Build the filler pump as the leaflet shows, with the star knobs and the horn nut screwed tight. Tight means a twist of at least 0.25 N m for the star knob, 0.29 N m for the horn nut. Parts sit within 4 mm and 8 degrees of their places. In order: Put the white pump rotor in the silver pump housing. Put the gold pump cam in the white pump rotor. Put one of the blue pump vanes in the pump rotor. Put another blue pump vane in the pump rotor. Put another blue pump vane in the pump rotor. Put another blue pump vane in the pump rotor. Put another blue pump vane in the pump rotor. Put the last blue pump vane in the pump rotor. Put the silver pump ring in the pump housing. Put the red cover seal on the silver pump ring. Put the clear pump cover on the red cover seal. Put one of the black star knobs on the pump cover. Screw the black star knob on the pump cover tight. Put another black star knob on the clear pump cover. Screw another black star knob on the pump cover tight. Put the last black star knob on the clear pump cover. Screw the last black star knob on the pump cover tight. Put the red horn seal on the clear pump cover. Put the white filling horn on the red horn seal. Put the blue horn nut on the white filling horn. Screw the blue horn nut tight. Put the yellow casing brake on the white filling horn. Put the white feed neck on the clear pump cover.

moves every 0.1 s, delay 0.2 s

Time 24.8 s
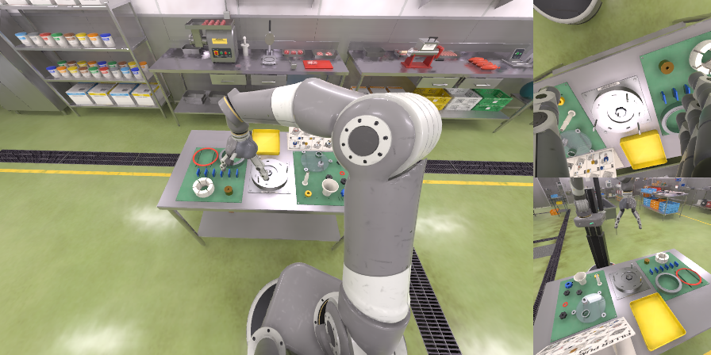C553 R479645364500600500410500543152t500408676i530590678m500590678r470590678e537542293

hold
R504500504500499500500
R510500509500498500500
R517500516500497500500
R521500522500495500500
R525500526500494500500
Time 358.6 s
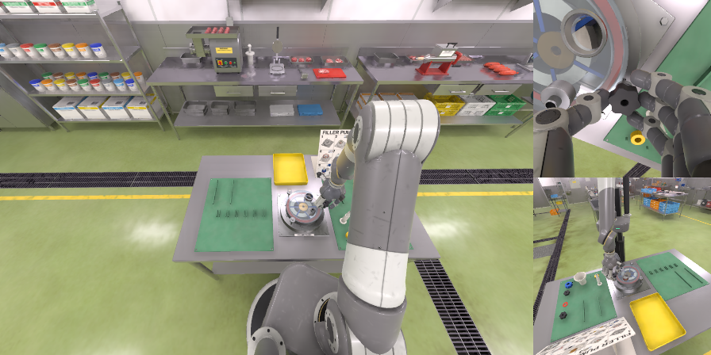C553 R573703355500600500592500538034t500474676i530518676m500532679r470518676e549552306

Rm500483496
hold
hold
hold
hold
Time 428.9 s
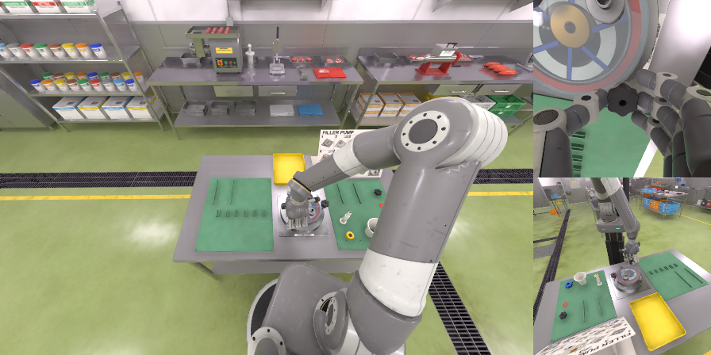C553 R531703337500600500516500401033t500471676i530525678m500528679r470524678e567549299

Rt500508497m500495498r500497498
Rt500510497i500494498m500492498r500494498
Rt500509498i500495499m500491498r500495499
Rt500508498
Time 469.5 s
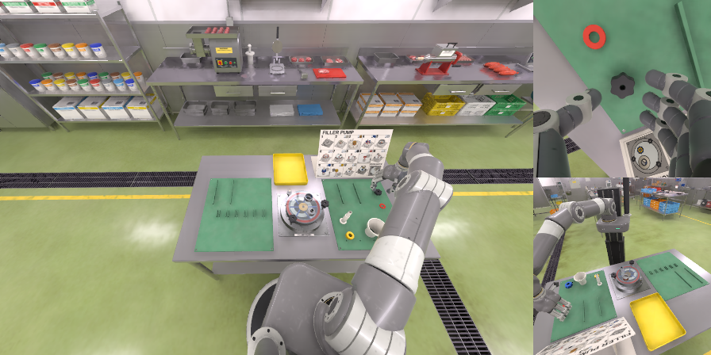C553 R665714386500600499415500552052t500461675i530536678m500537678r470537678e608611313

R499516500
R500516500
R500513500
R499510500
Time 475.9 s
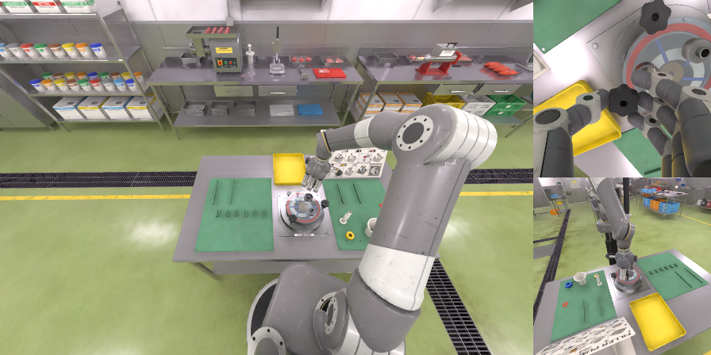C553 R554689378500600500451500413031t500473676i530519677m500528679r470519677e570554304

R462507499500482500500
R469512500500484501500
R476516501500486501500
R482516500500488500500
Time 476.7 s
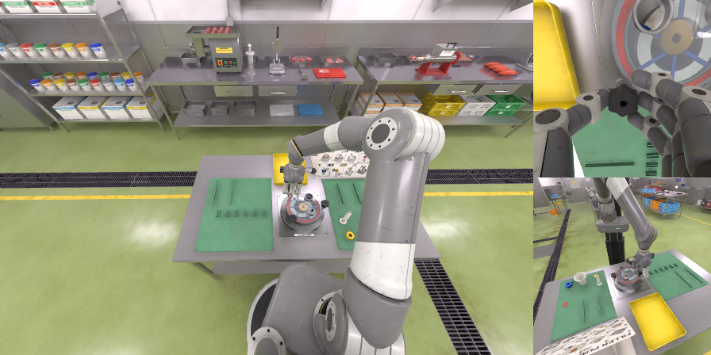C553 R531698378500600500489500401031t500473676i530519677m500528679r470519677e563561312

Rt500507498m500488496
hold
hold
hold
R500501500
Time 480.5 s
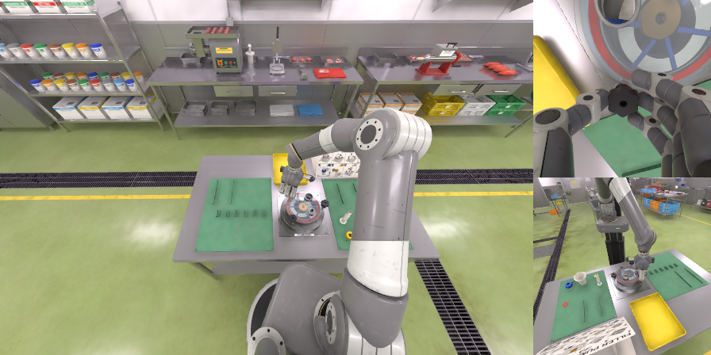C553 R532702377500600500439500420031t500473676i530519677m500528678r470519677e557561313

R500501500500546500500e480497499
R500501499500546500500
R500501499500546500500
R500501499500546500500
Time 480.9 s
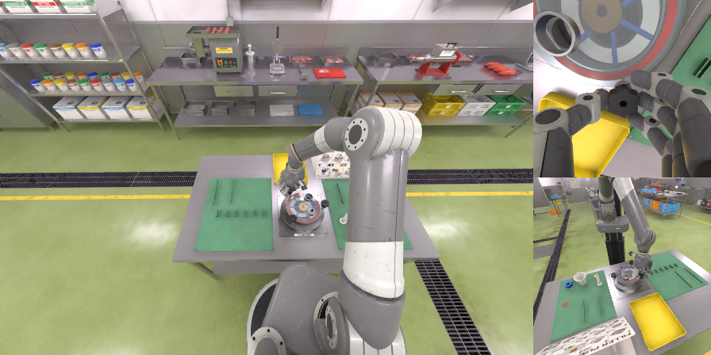C553 R532702376500600500402500478031t500473676i530519677m500528678r470519677e549559312

R500501499500545500500
R500501499500545500500
R500501499499545500500
R500501499499545500500
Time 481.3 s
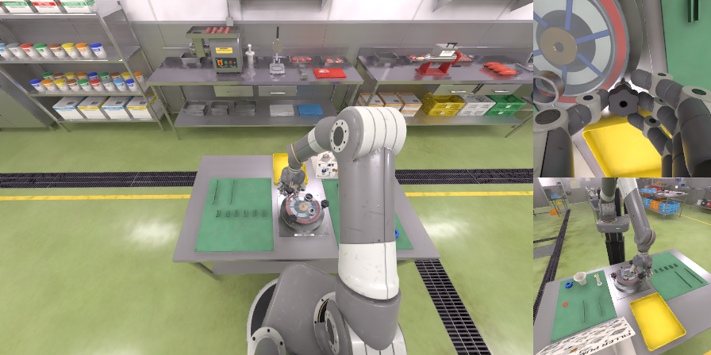C553 R532702375500600500411500546031t500473676i530519677m500528678r470519677e542558311

R500502499500546499500
R500502499500546499500
R500502499500545500500e478503498
R500502499500545500500
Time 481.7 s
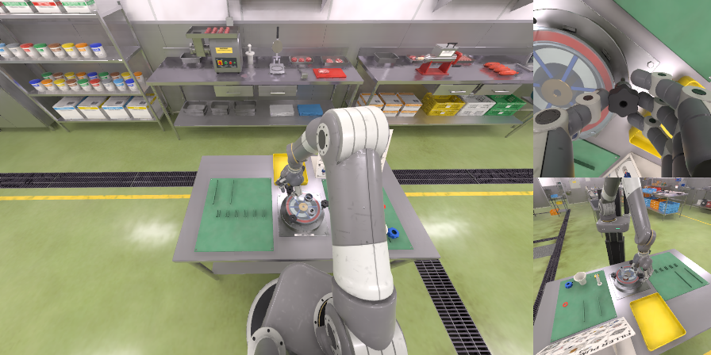C553 R531702375500600500462500593031t500473676i530519677m500528678r470519677e534558311

R500502499500545500500
R500502499499545500500
R500502499499545500500
R500502500500546500500
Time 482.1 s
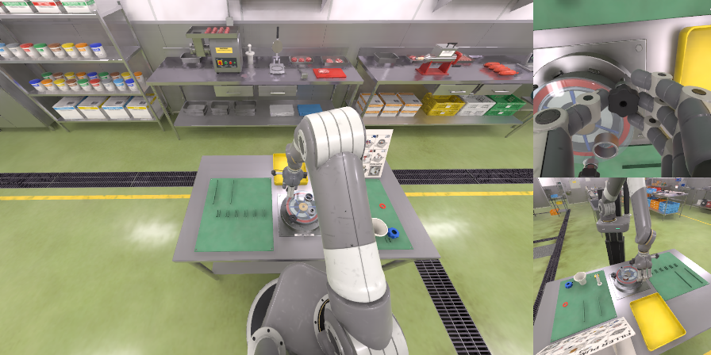C553 R530702375500600500530500595031t500473676i530519677m500528678r470519677e525559309

R500502500500545500500
R500501500500545500500
R500501500500545500500
R500502500499545500500
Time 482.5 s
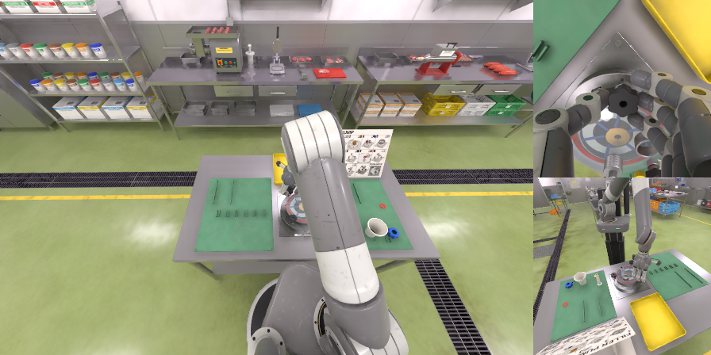C553 R530702376500600500584500554031t500473676i530519677m500528678r470519677e517562308

R500501500499545500500
R500501500500545500500
R500502500500545500500e476513497
R500502500500545500500
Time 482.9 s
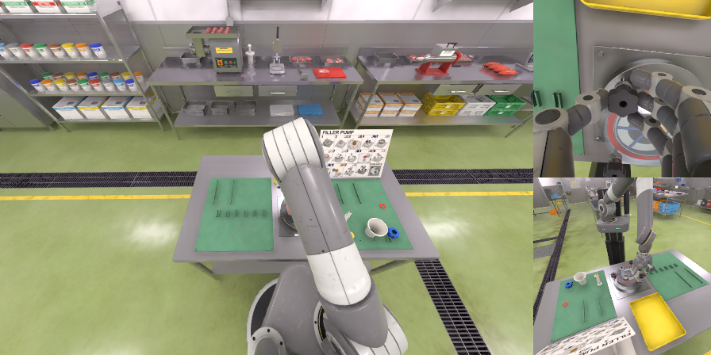C553 R530702376500600500599500487031t500473676i530519677m500528678r470519677e508565307

R500502500500545500500
R500502500500546500500
R500502500500546500500
R500502500500545500500
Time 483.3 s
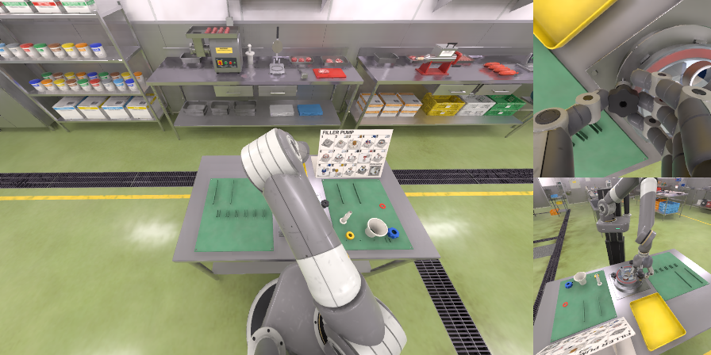C553 R530702377500600501567501426031t500473676i530519677m500528678r470519677e499571306

R500502500500543500500
R500502500500536500500
R500502500500525500500
R500502500500513500500
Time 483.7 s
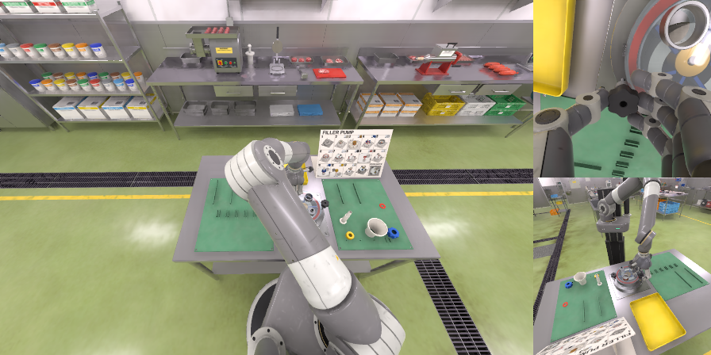C553 R531702378500600501507501400031t500473676i530519677m500528678r470519677e491578305

hold
hold
Rt500505499m500491498
Rt500502500m500497500
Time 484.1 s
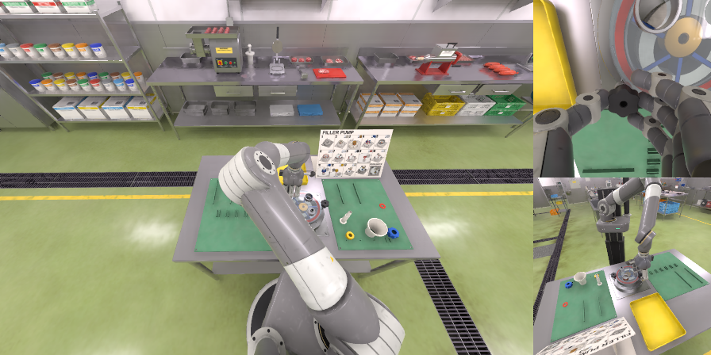C553 R531702378500600501489501401032t500473676i530519677m500529678r470519677e490579305

Rt500499500i500501500m500501500r500501500
Rt500498500i500503500m500502500r500503500
Rt500496500i500504500m500503500r500504500
Rt500495500i500505500m500503500r500505500
Rt500491500i500513501m500509500r500512501
Ri500512501m500506500r500512501
Ri500509501m500502500
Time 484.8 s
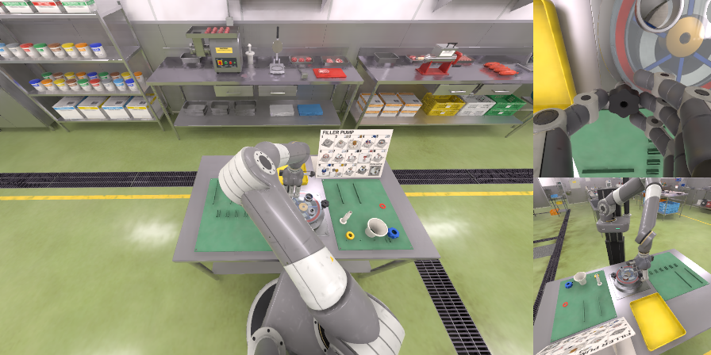C553 R531703377500600501490501401040t500469676i530524677m500532678r470524677e490579304

hold
hold
Ri500502500r500502500
hold
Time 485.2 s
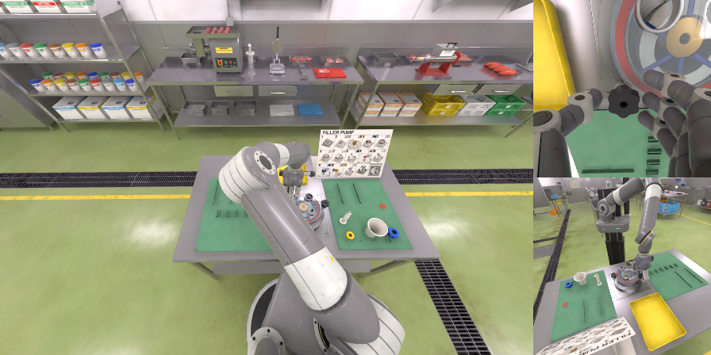C553 R531703377500600501490501401050t500462676i530535678m500536678r470535678e490579304

Ri500501500
hold
R500500500499499500500
R500500500499489500500
R500500500500477500500
R500499500501464500500
R499499500500454500500
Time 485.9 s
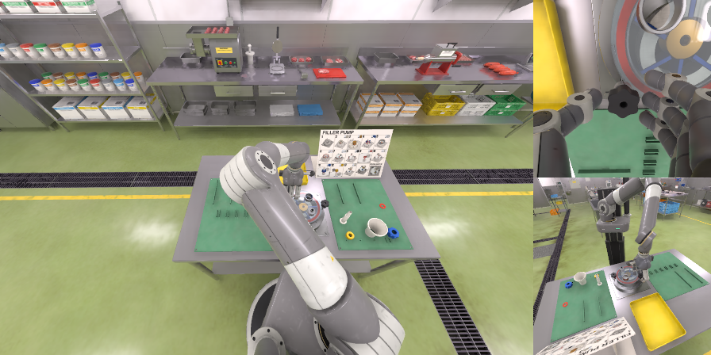C553 R531703377500600500502500400050t500462676i530536678m500536678r470536678e492578305

R499499500500450500500
R499499500500449500500
R500499499500449500500
R500499499500449500500
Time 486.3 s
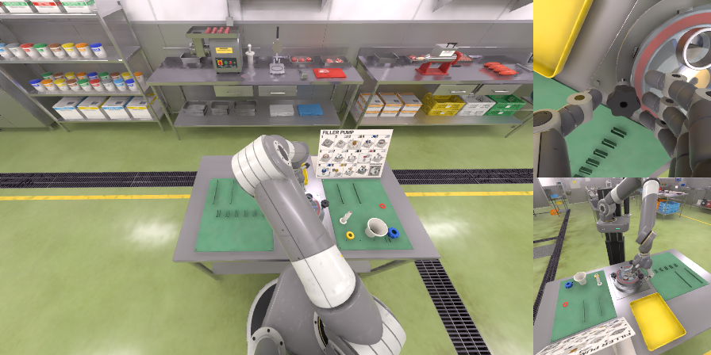C553 R530703377500600500566500425050t500462676i530536678m500536678r470536678e501570306

R500499499500449501500e520489503
R500500499499450501500
R499500499499450500500
R500499500500449500500
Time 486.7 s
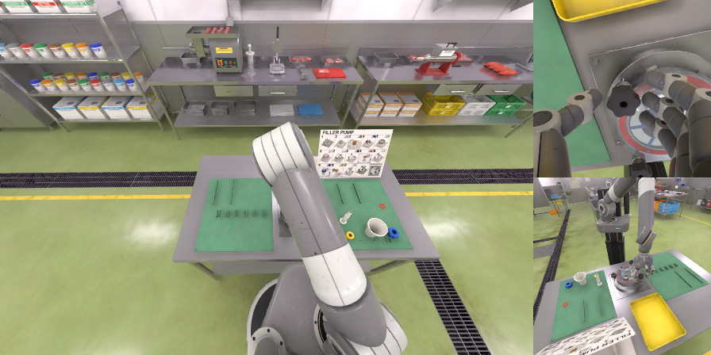C553 R530702376500600500600500494050t500462676i530536678m500536678r470536678e510565308

R501499499500449500500
R501500498500450500500
R501500499500449500500
R501499499500449501500
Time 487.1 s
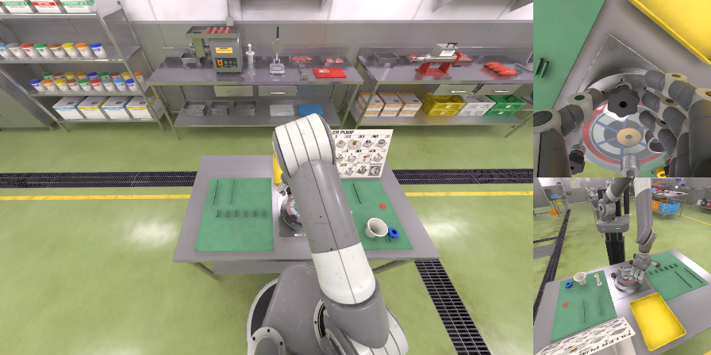C553 R530702375500600500575500567050t500462676i530536678m500536678r470536678e520561309

R501499499500450501500
R501499499500450500500
R500500500500449500500
R500500500499449500500
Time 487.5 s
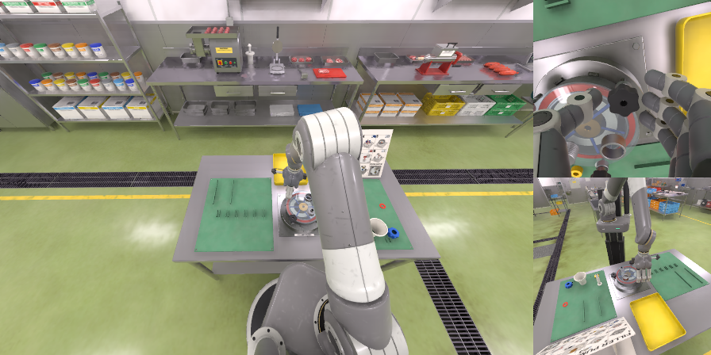C553 R531702374500600500506500600050t500462676i530536678m500536678r470536678e530558310

R502500500499449500500
R501499500500449500500
R501499501500450500500
R500500501500450500500
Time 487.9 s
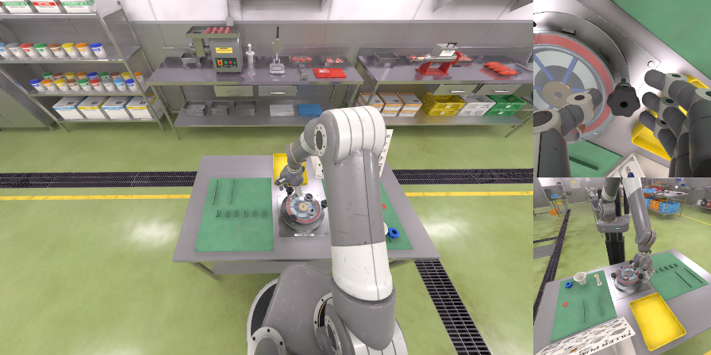C553 R532702375500600499433501574050t500462676i530536678m500536678r470536678e540558311

R501500501500449500500e517502502
R501500500500449500500
R500500500500449500500
R500500501500450500500
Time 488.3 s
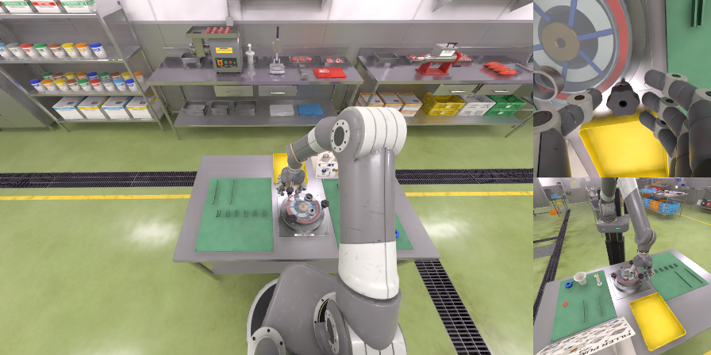C553 R532702376501600500400501505050t500462676i530536678m500536678r470536678e548559312

R500500501499450500500
R500500501499449500500
R499500501500449501500
R499500500500451501500
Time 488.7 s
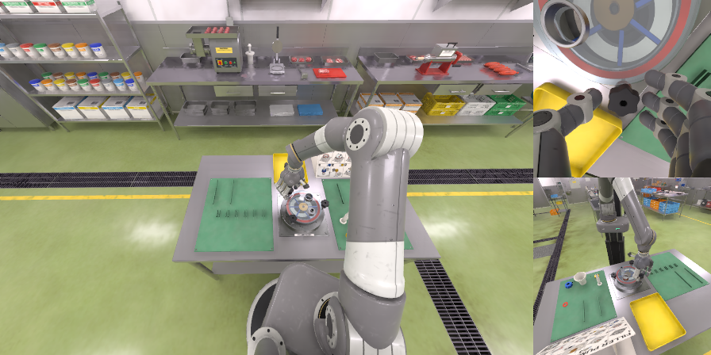C553 R532702377501600500426500433050t500462676i530536678m500536678r470536678e556561313

R500500500500460500500
R500500500500472500500e505502501
R499499500500485500500
hold
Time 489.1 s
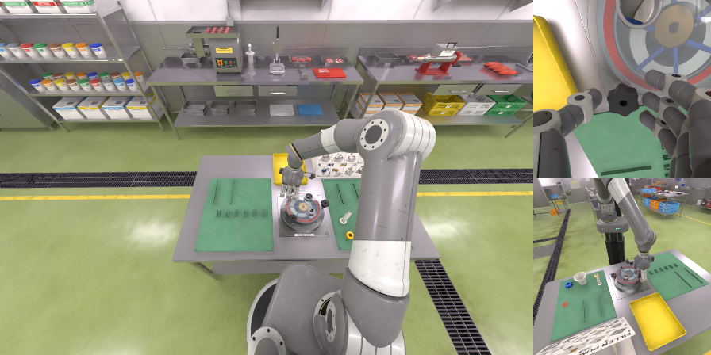C553 R531702377500600500483500401050t500462676i530536678m500536678r470536678e562563314

hold
hold
Rt500509499i500492500m500491499r500492500
Rt500513499i500488500m500487499r500489500
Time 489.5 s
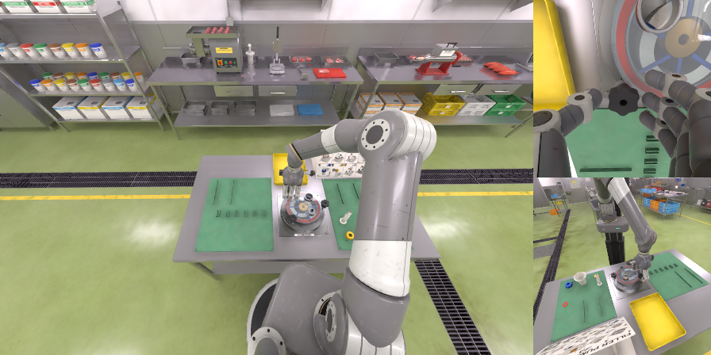C553 R531702377500600500492500400050t500462676i530536678m500536678r470536678e562563314

Rt500512500i500488500m500488500r500489500
Rt500501500i500501500m500501500r500501500
Rt500501499i500503500m500500499r500503500
Rt500504497i500501499m500497498r500501499
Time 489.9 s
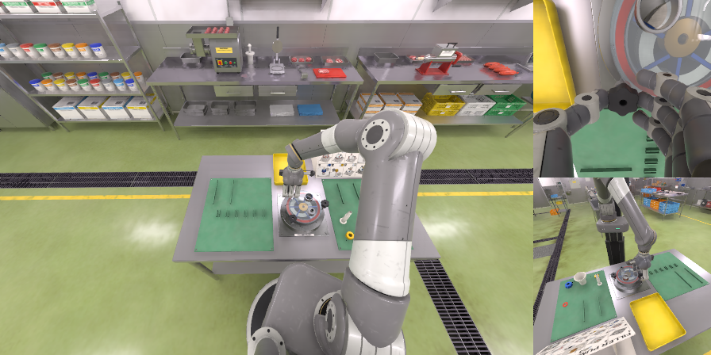C553 R531702377500600500491500400033t500472676i530525678m500529679r470526678e562563314

Rt500507497i500498499r500498499
Rt500508498i500495499m500494499r500495499
hold
Rm500493499
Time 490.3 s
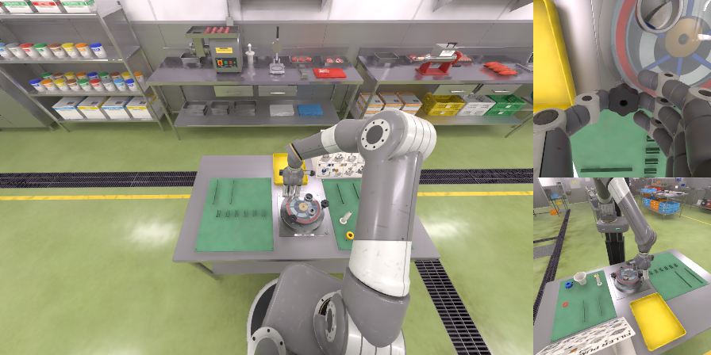C553 R531702377500600500491500400032t500473675i530526677m500529678r470526677e562563314

Ri500498500m500492499r500498500
Rt500507498
Rm500492498
R500500499500505500500i500499500r500499500
R500500499500514500500t500508498
R501500499500526500500m500492498
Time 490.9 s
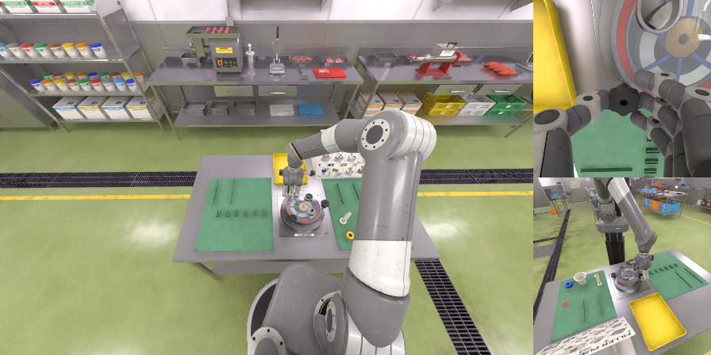C553 R531702377500600500490500400031t500474675i530522677m500529678r470523677e562563314

R501500499500537500500
R501500499500543500500
R501500499500545500500
R501500499500546500500
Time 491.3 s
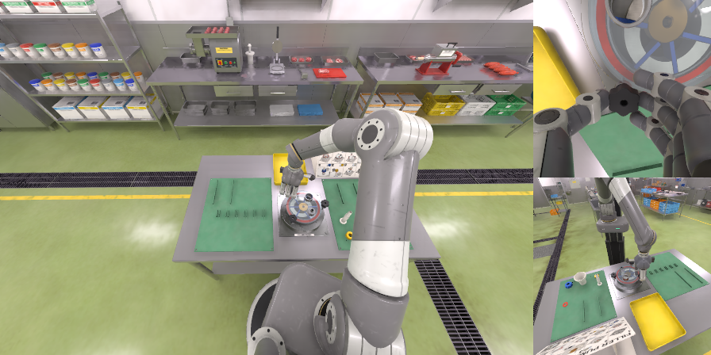C553 R532702377500600500448500415031t500474675i530521677m500529678r470522677e557561313

R500500499500546500500
R500500498500545499500
R500500498500545499500
R500500498500546500500
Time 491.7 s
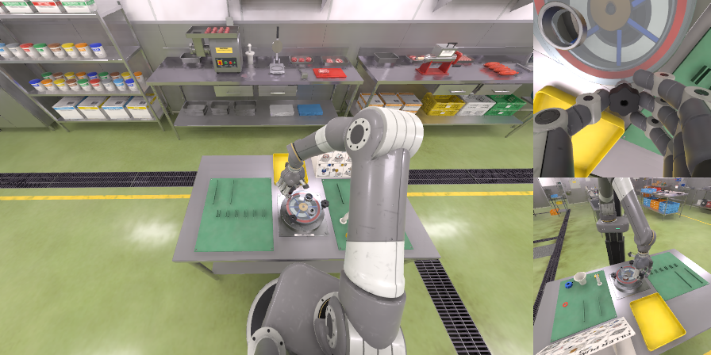C553 R532702376500600500405500469031t500474675i530521677m500529678r470522677e551559312

R499500499500545500500
R499500499500545500500e479498498
R499500499500545500500i500499500m500490498r500499500
R499500499500545499500
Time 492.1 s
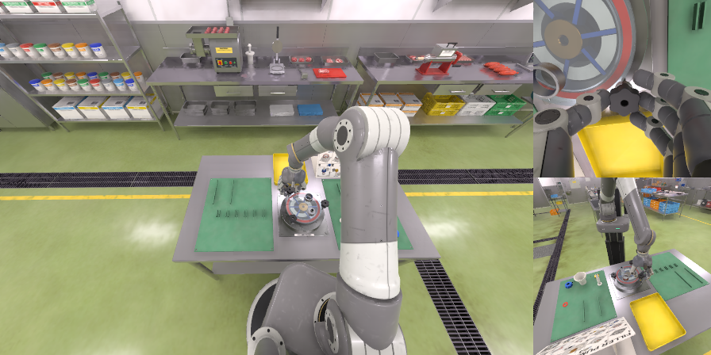C553 R532702375500600500407500537031t500474675i530521677m500529678r470522677e543558312

R499500500500546499500
R499500500500545500500
R499500500500545500500
R499500500500545500500
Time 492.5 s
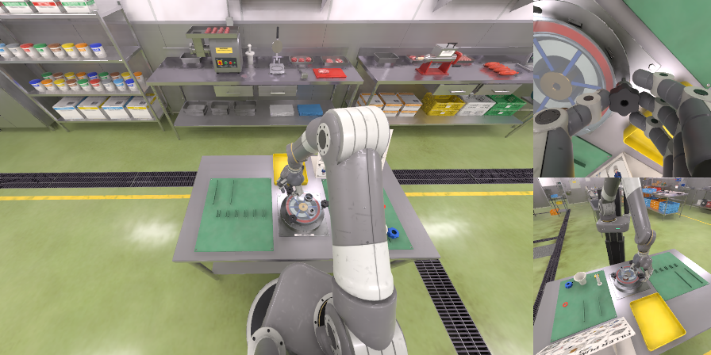C553 R532702375500600500453500588031t500474675i530521677m500529678r470522677e535558311

R499500500500545500500
R499500501500545500500
R499500501500545500500
R499500501500546499500
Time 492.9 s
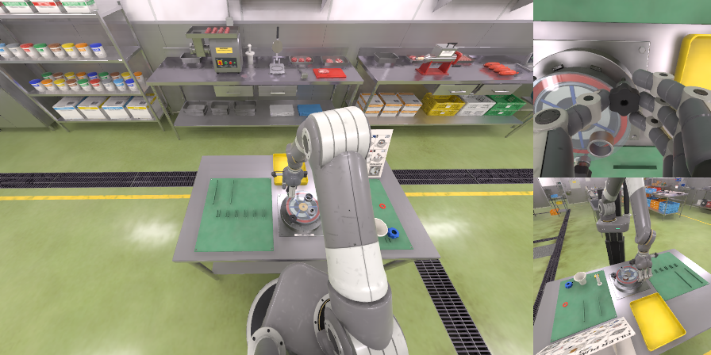C553 R531702374500600500512500599031t500474675i530521677m500529678r470521677e529559310

R499500501500546499500e476507497
R500500501500545500500
R500500501500545500500
R500501501500545500500
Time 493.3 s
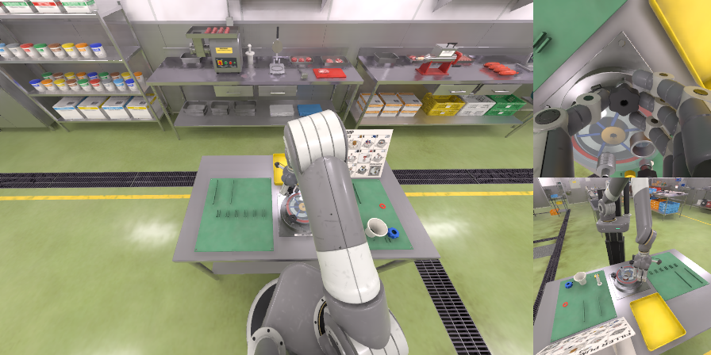C553 R530702375500600500579500561031t500474675i530521677m500529678r470521677e518561308

R500501501500545500500
R501501501500545500500
R501501501500545500500
R501501501500545500500e476513497
